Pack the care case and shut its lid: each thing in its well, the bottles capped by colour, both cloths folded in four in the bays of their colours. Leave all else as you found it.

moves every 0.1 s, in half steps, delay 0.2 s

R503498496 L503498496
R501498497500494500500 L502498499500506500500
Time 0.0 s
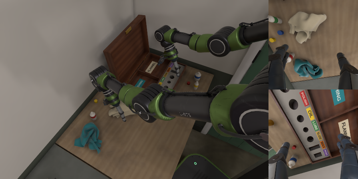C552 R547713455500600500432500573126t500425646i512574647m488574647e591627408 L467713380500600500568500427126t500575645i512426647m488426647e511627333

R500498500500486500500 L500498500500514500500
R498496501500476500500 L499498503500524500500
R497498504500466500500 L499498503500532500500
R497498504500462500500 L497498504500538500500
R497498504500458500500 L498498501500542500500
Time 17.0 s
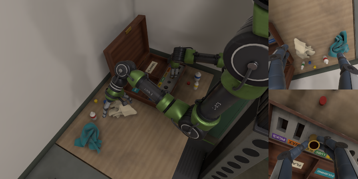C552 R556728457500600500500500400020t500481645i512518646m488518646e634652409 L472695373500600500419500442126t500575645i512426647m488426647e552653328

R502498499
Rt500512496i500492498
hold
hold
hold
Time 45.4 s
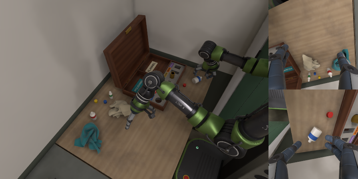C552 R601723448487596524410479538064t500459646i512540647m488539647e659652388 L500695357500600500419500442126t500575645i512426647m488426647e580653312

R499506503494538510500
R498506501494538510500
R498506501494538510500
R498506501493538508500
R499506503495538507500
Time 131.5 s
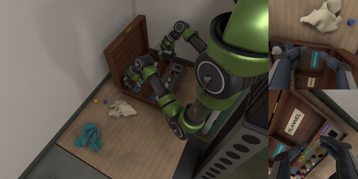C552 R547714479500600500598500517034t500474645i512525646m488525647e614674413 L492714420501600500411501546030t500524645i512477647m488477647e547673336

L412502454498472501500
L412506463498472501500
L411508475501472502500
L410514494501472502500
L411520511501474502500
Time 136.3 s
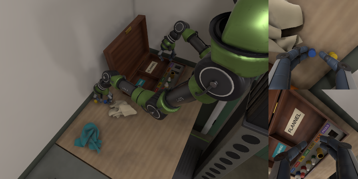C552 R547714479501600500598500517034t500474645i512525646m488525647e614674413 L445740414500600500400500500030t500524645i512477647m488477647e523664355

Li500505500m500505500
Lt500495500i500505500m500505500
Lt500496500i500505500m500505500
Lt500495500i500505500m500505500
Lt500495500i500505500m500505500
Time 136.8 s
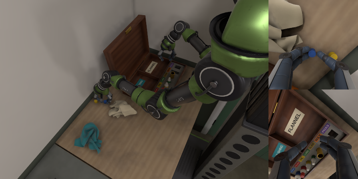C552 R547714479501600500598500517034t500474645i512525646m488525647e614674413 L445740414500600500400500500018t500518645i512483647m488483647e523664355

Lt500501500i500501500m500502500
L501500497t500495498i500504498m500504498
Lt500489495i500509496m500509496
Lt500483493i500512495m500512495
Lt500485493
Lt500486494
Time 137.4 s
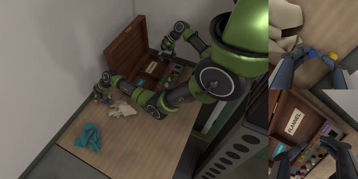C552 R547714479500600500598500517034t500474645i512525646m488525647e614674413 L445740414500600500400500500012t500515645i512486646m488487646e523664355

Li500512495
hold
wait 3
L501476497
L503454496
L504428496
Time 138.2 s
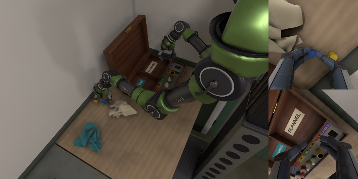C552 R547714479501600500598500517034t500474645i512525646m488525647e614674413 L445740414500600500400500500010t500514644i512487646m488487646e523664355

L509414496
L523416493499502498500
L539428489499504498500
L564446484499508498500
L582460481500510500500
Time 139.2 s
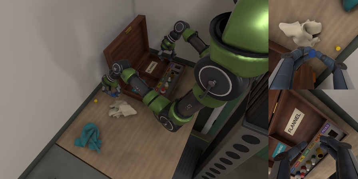C552 R547714479500600500598500517034t500474645i512525646m488525647e614674413 L463717410499600500400499506010t500514644i512487646m488487646e537671343

L600482490499510498500
L602488498501510497500
L602492503500508496500
L602498507500508496500
L600498508498508496500
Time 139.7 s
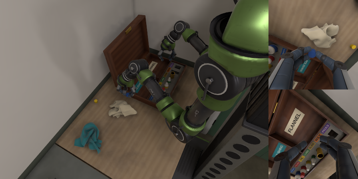C552 R547714479501600500598500517034t500474645i512525646m488525647e614674413 L485713407500600500401500515010t500514644i512487646m488487646e548674333

L603500509498508496500
L604500511500508496500
L603500509500508496500
L600500508500508496500
L591504508500506496500
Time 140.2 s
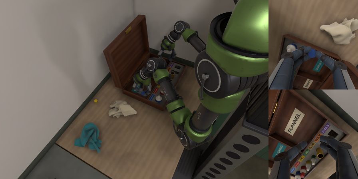C552 R547714479501600500598500517034t500474645i512525646m488525647e614674413 L507712409502600499402502521010t500514644i512487646m488487646e553674326

L580508507500506496500
L560512504
L540516500
L521512498
hold
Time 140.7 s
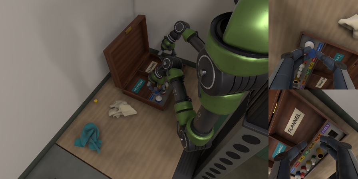C552 R547714479501600500598500517034t500474645i512525646m488525647e614674413 L526714411504600499403504525010t500514644i512487646m488487646e554674323

Lt500488495m500512495
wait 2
L502500499
L502504499
L502506499
L503506496
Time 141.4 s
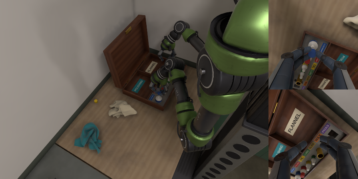C552 R547714479501600500598500517034t500474645i512525646m488525647e614674413 L529715411505600499403505525010t500514644i512487646m488487646e554674323

L503506496
L503506496
L502508499
L502508499
L502506499
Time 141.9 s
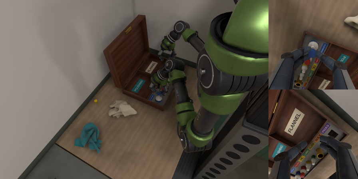C552 R547714479501600500598500517034t500474645i512525646m488525647e614674413 L529717411505600499403505525010t500514644i512487646m488487646e554674322

L501506497
L501506497
L501506497
L502506499
L501506497
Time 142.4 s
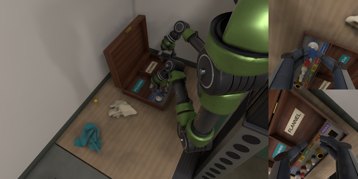C552 R547714479501600500598500517034t500474645i512525646m488525647e614674413 L529718411505600499403505526010t500514644i512487646m488487646e554674322

L501506497
L501506497
L502506499
L502508499
L502506499
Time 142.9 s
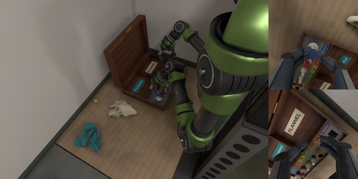C552 R547714479501600500598500517034t500474645i512525646m488525647e614674413 L529720411505600499403505526010t500514644i512487646m488487646e554674322

L501506497
L501506497
L501506497
L502506499
L502506499
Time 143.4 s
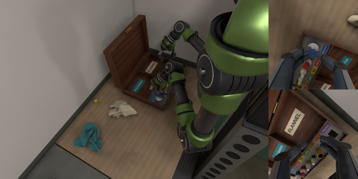C552 R547714479501600500598500517034t500474645i512525646m488525647e614674413 L529722411505600499403505525010t500514644i512487646m488487646e554674322

L502508499
L501508497
L501506497
L501506497
L502506499
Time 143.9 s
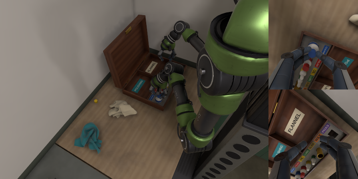C552 R547714479501600500598500517034t500474645i512525646m488525647e614674413 L529724411505600499403505526010t500514644i512487646m488487646e554674321

L502506499
L502504499
L501498497
L501498497
hold
hold
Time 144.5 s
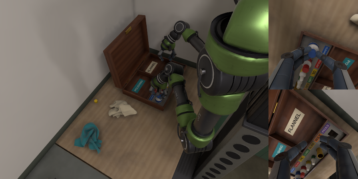C552 R547714479500600500598500517034t500474645i512525646m488525647e614674413 L529725411505600499403505526010t500514644i512487646m488487646e554674321

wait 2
L502502499t500484493i500515494m500516493
L502506499t500482492i500517493m500518492
L502512499t500481492
L501514497
L501514497
L501514497
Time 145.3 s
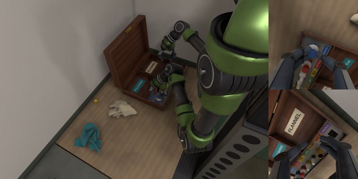C552 R547714479500600500598500517034t500474645i512525646m488525647e614674413 L529725411505600499403505525009t500514644i512488646m488487646e554674321

hold
L501514497
hold
L501516497
hold
Lt500480490m500516493
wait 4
L501506497
L503500496
L502494499
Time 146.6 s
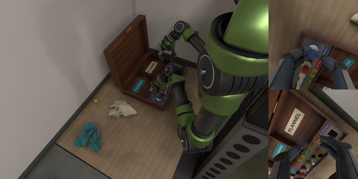C552 R547714479500600500598500517034t500474645i512525646m488525647e614674413 L529726411505600499403505525009t500513644i512487646m488487645e554674321

L502488499
L502484499
L501484497
hold
hold
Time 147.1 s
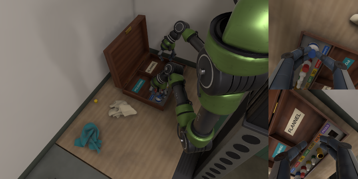C552 R546714479501600500598500517034t500474645i512525646m488525647e614674413 L529724411505600499403505525009t500513644i512487646m488487646e554674321

hold
L502498499
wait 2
L501502497
L501504497
L501506497
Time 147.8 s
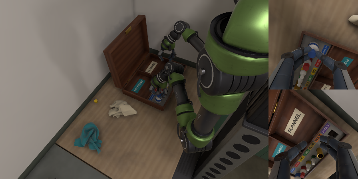C552 R546714479501600500598500517034t500474645i512525646m488525647e614674413 L529723411505600499403505525009t500513644i512487646m488487646e554674322

L502506499
L502506499
L502506499
L501506497
hold
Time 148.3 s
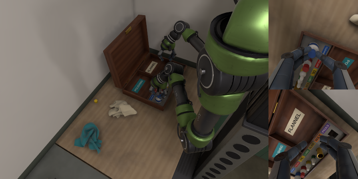C552 R547714479501600500598500517034t500474645i512525646m488525647e614674413 L529724411505600499403505526009t500513644i512487646m488487646e554674321

L501502497
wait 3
Lt500485494i500513495m500513495
Lt500495498i500505498m500505498
Lt500501500i500499500m500499500
Lt500502500i500498500m500498500
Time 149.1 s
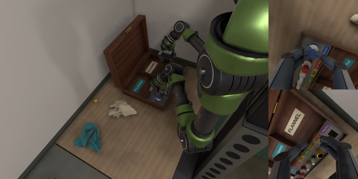C552 R547714479501600500598500517034t500474645i512525646m488525647e614674413 L529725411505600499403505525009t500513644i512487646m488487646e554674321

Lt500502500i500497500m500497500
Lt500503500i500496500m500496500
Lt500509500i500490500m500491500
Lt500509501
Lt500506501i500495500
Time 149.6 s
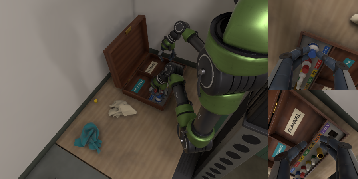C552 R547714479501600500598500517034t500474645i512525646m488525647e614674413 L529725411505600499403505525018t500518644i512483646m488482646e554674321

Lt500502501m500498501
hold
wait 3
L502480499
L499460498
L487444496501496502500
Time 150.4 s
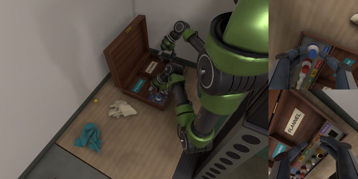C552 R547714479501600500598500517034t500474645i512525646m488525647e614674413 L529725411505600499403505525032t500525645i512476646m488476647e554674321

L469446491501492502500
L445462487501488502500
L425478484499484503500
L411492482500480504500
L404498483501478506500
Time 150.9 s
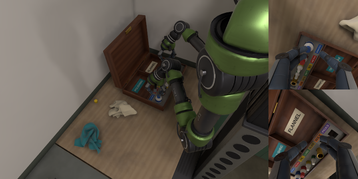C552 R547714479500600500598500517034t500474645i512525646m488525647e614674413 L524716410504600500403504522032t500525645i512476646m488476647e554674322

L404500483503478505500
L403498481503478505500
L403498481500478504500
L403498479500478504500
L402498482501480506500
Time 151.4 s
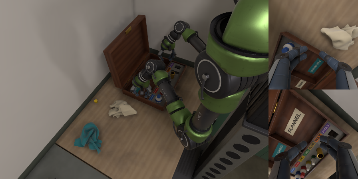C552 R547714479500600500598500517034t500474645i512525646m488525647e614674413 L501715406502600501400502505032t500525645i512476646m488476647e553674326

L403500481503480505500
L403500481501478506500
L403500481501478506500
L403498481501478506500
L403498486503478505500
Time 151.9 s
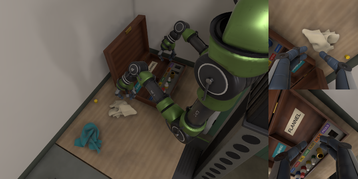C552 R547714479500600500598500517034t500474645i512525646m488525647e614674413 L479715403499600502401499489032t500525645i512476646m488476647e548674333

L405500494502476504500
L408504504502476504500
L409508519502474504500
L412512530502474504500
L412514539501474502500
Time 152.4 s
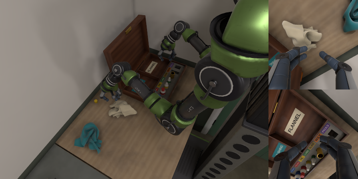C552 R547714479500600500598500517034t500474645i512525646m488525647e614674413 L458716402496600503404497471032t500525645i512476646m488476647e538671342

L416516542503474501500
L420522542503474501500
L428528538504476503500
L445538532502482504500
L461544524501490502500
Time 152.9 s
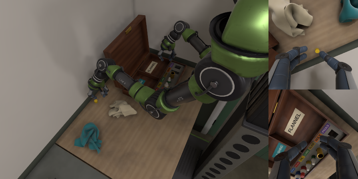C552 R546714479501600500598500517034t500474645i512525646m488525647e614674413 L439720411495600503412497453032t500525645i512476646m488476647e522663355

L479542515
L488534508501498502500
L497522504
hold
hold
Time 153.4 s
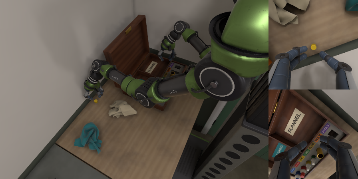C552 R547714479500600500598500517034t500474645i512525646m488525647e614674413 L432729415494600503415496447032t500525645i512476646m488476647e512655364

hold
Lm500501500
L501502497501500497500t500496499i500502500m500504499
L498506496502500495500t500499500i500499500m500501500
L498510496504500494500i500501500
L498512496504500494500
L498514496504500494500
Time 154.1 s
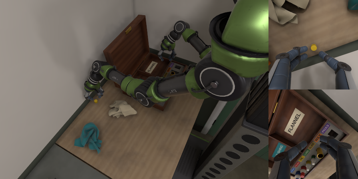C552 R547714479500600500598500517034t500474645i512525646m488525647e614674413 L432730415494600503415497447029t500523645i512477646m488478646e511654365

L498512496
L499512498501500497500
L499512498
L499512498
L499512498
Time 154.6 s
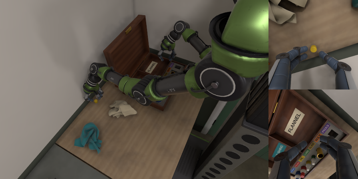C552 R547714479500600500598500517034t500474645i512525646m488525647e614674413 L431733415498600505415501447029t500524645i512477646m488477647e509652365

L499512498
L499512498
L498512496
L499510498
L499510498
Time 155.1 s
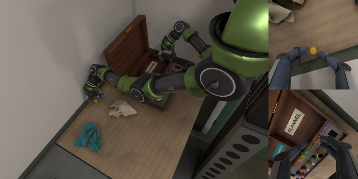C552 R547714479500600500598500517034t500474645i512525646m488525647e614674413 L431736415499600505415502447029t500524645i512477646m488477647e507650367

L499508498
L501508497
L501506497
L501504497
L501504497
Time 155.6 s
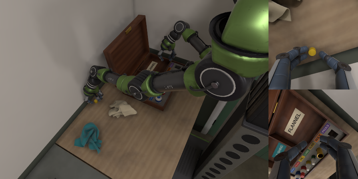C552 R547714479500600500598500517034t500474645i512525646m488525647e614674413 L430739415499600505415502447029t500524645i512477646m488477647e505648368

hold
L504502498
L504504498
L501498497
hold
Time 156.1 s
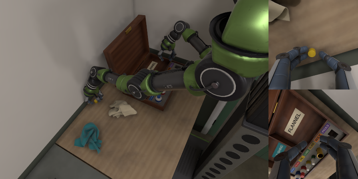C552 R547714479500600500598500517034t500474645i512525646m488525647e614674413 L430740415499600505415502447029t500524645i512477646m488477647e504647369

hold
hold
L504498498t500501501
hold
Lt500498501i500502501m500504500
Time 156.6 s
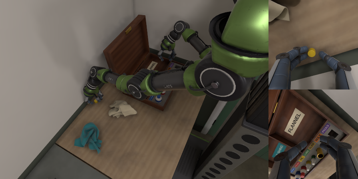C552 R546714479501600500598500517034t500474645i512525646m488525647e614674413 L430740415499600505415502447029t500523645i512477646m488477647e504647369

Lt500494500i500504501m500505500
Li500505500m500505500
Lt500493500i500506500m500506500
Lt500494500i500506500m500505500
Lt500494500i500506500m500506500
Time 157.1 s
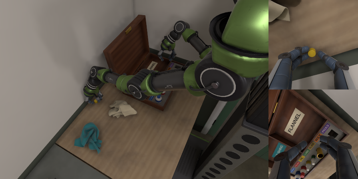C552 R547714479500600500598500517034t500474645i512525646m488525647e614674413 L430740415498600505415501447022t500520646i512480647m488481647e504647369

Lt500498500i500506500m500506500
Lt500496498i500503499m500503499
Lt500489496i500507497m500506497
Lt500483492i500511495m500510495
Lt500483492i500513495m500512495
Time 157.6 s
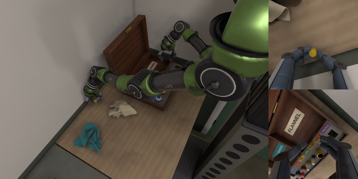C552 R547714479500600500598500517034t500474645i512525646m488525647e614674413 L430740415499600505415501447013t500516646i512486647m488487647e504647369

Li500513495
Lt500486494m500512495
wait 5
L501498497497500499500t500492497i500508497m500507497
L501498497496500497500t500499500i500501500m500501500
L502500499t500501500i500499500m500499500
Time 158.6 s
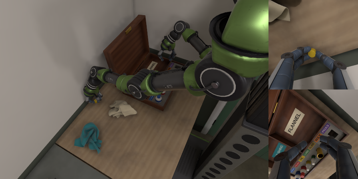C552 R547714479500600500598500517034t500474645i512525646m488525647e614674413 L430740415499600505415502447010t500513645i512486647m488487647e504647369

L504502498t500502500i500497500m500497500
Lt500503500i500496500m500496500
L503504496t500505500i500495500m500495500
Lt500506500i500495500m500495500
Lt500507501m500498500
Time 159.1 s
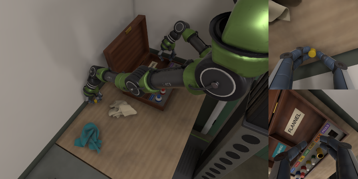C552 R547714479500600500598500517034t500474645i512525646m488525647e614674413 L430740415500600504415502447015t500516645i512484647m488484647e502644371

Lt500506501i500496501
Lt500506502i500496501
hold
Lt500500502i500502501m500505500
L504502496500500500500t500497501i500504500
Lt500496501i500505500m500506500
L504502496t500495500i500506500m500506500
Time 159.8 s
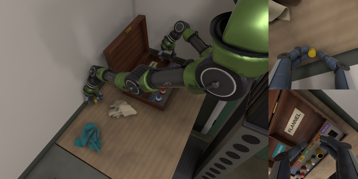C552 R547714479500600500598500517034t500474645i512525646m488525647e614674413 L430740416500600503415502447023t500520645i512479647m488481647e502643371

Lt500494500i500505500m500506500
Lt500498500i500506500m500506500
Lt500495498i500503498m500503498
L505502497t500490496i500507497m500506497
Lt500484493i500510495m500510495
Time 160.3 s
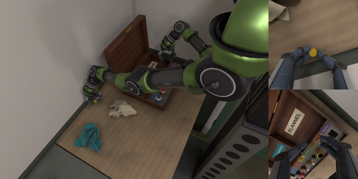C552 R547714479500600500598500517034t500474645i512525646m488525647e614674413 L430740415499600503415501447013t500517646i512486648m488488648e502644371

Lt500484493i500511495m500511495
Li500512495
hold
hold
L506478495
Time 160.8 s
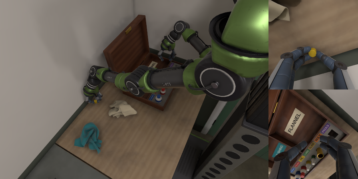C552 R546714479501600500598500517034t500474645i512525646m488525647e614674413 L430740415500600503415501447010t500514645i512486646m488489646e502644371

L510456493
L516432487499506503500
L525420483499512503500
L535418476497522504500
L542422472497528504500
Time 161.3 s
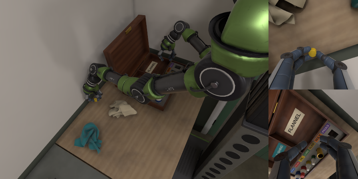C552 R546714479501600500598500517034t500474645i512525646m488525647e614674413 L431735415499600503415501448010t500514645i512486646m488489646e507651366

L550434471497534504500
L560448472497536504500
L572466478498538501500
L578478481497538499500
L584484485497538499500
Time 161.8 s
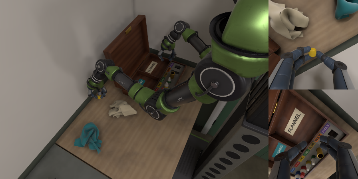C552 R547714479501600500598500517034t500474645i512525646m488525647e614674413 L442718409497600502405497469010t500514645i512486646m488489646e522663355

L587488486497538499500
L588488488499536498500
L588490488498536496500
L587490486498536496500
L588490488498538496500
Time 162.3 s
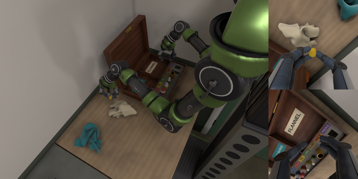C552 R547714479501600500598500517034t500474645i512525646m488525647e614674413 L460715406498600501400498497010t500514645i512486646m488489646e536670344

L588490492499536498500
L589490498499534498500
L589492513499532498500
L589492527499528498500
L589496540500526500500t500489496i500511496m500508497
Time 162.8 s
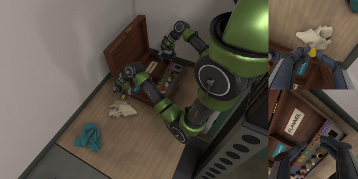C552 R547714479501600500598500517034t500474645i512525646m488525647e614674413 L479713404499600500403499523010t500514645i512486646m488489646e547673333

L588498546502524499500t500490497m500507498
L588498550502524499500t500489496m500508497
L588496550501524497500t500490496i500510496m500507497
L590496551499524498500t500489496i500511496m500508497
L590496551499524498500t500488495i500512495m500509496
